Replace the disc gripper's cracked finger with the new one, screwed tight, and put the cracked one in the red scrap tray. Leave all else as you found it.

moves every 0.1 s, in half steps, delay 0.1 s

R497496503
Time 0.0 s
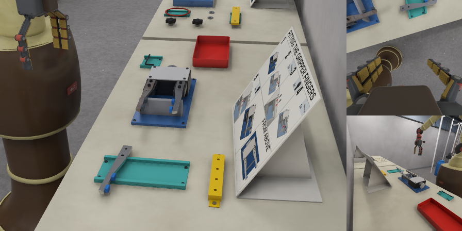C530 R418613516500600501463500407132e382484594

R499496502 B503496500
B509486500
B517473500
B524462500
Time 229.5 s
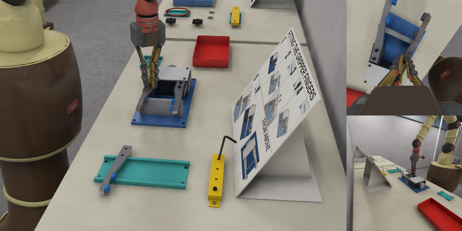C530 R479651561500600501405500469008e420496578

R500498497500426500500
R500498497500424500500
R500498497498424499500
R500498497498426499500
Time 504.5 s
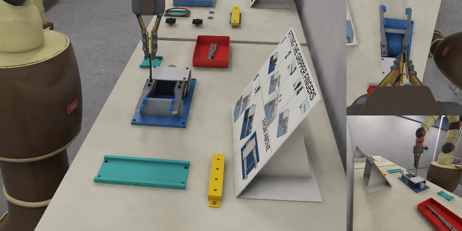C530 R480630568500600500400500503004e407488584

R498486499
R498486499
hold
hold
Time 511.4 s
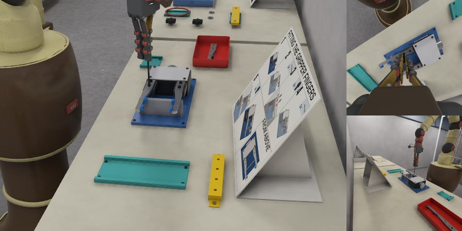C530 R477630563500600499559501581004e405487583

R498502499501528498500
R497502500500528497500
R497502500498528499500
R498502499500526500500
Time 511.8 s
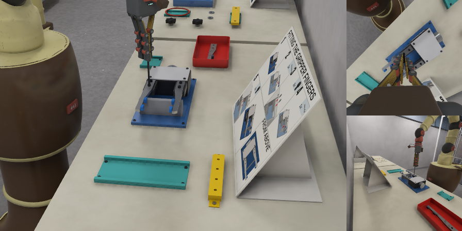C530 R477630563501600499574500567004e405487583

R498502499500526500500
R498502499500528500500
R497502500498528499500
R497502500498526499500
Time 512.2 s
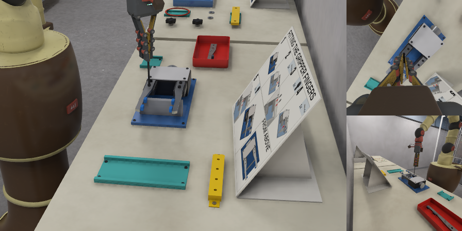C530 R478630564500600499585500553004e405487583

R498502499500526500500
R497502497501528498500
R497502497501528498500
R498504499500528500500
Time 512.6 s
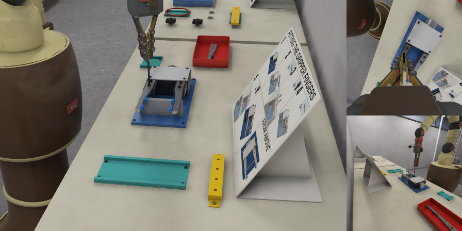C530 R478630564500600499594500533004e405488583

R497502500500526500500
R497502500500526500500
R498502499500528500500
R498502499500528500500
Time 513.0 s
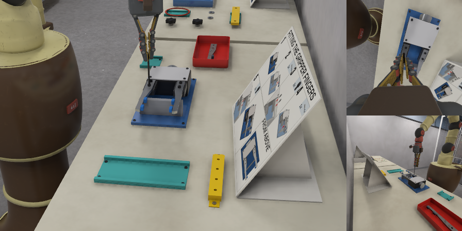C530 R478630564500600499599500514004e405488583

R497504500500526500500
R497504500500526500500
R496502499501528498500
R496502499501528498500
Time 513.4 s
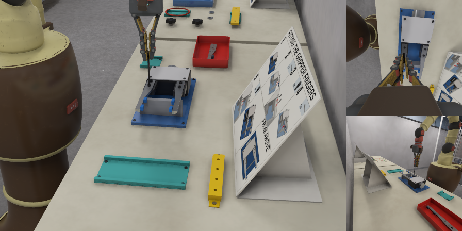C530 R479630564500600499600500494004e406488583

R497504500500526500500
R497504500500526500500
R498502499502528501500
R497502497503528500500
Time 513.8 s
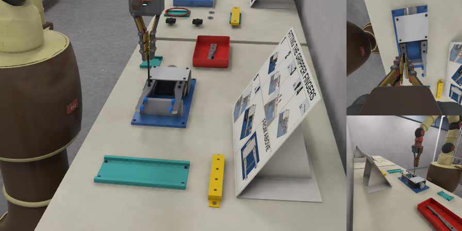C530 R479630564500600499597500475004e406488583

R497504497501528498500
R496504499501526498500
R497504500500526500500
R497502500500528500500
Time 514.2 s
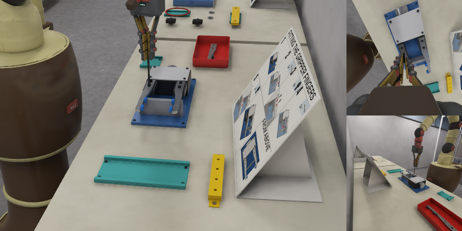C530 R479630564500600499590500456004e406488583

R498504499502528501500
R497504497503526500500
R496504499501526498500
R497502497501528498500
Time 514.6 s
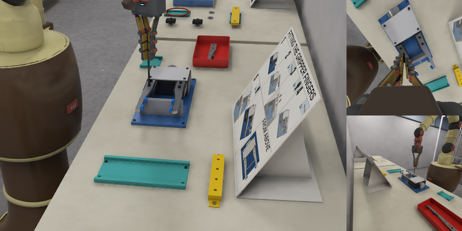C530 R479630563499600500579500439004e407488583

R498502499500528500500
R498504499500528500500
R497504497501526498500
R497502497501526498500
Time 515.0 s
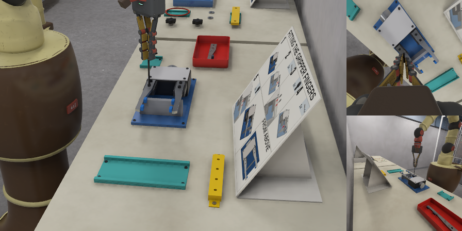C530 R480630563499600499565500424004e407488583

R497502497501528498500
R498502499500528500500
R497504497501526498500
R497504497501526498500
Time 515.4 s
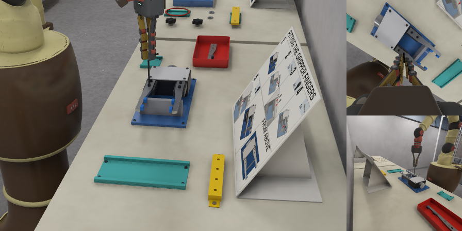C530 R480630563499600500549500413004e407488583

R497502497501528498500
R498502499500528500500
R498502499500528500500
R497502497501526498500
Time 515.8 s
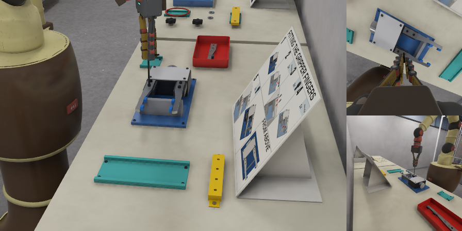C530 R480630563499600500530500405004e407488583

R497502497501526498500
R497502497501528498500
R497504497501528498500
R497502497501528498500
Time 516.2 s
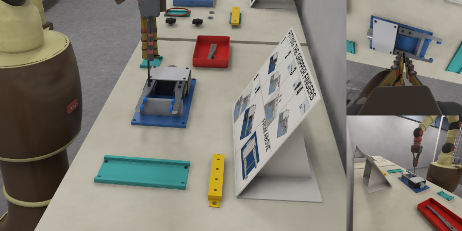C530 R480630562499600500511501401004e408488582

R497502497500528500500
R497502497500526500500
R498502499500526500500
R497502497501528498500
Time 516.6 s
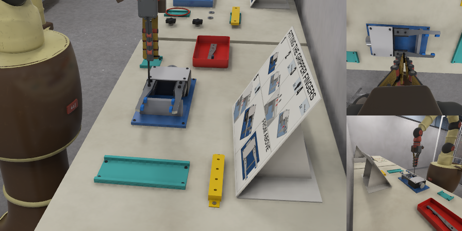C530 R480630562499600501491501400004e408488582

R495502496501528498500
R494502498500528497500
R496502499498526499500
R497504497500526500500
